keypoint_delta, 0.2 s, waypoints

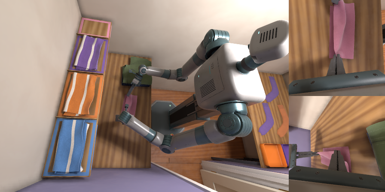R 58 1141 431, -39 66 -64, 27 75 61, 2. L 34 1147 214, 2 99 14, 100 -2 2, 2. Base. Camera 1202, 16 92 35, 98 -17 0

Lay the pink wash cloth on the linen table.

R487514496504515512503507508 L487518504503500492512501494 B500500500
